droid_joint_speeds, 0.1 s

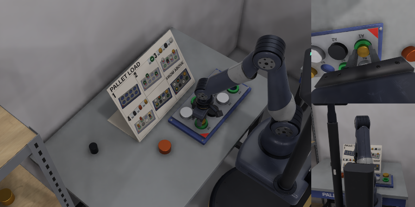R joints -21 25 113 0 42 11, 368 117 63, 0 0 -100, -16 99 0, 35. Torso joints 520. Base. Camera -164 996 1616, 39 -43 -81, -77 -63 -4

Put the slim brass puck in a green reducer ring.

[0.00, 0.00, 0.00, 0.00, 0.00, 0.00, 0.50, 0.000, 0.000, 0.000, 0.00]
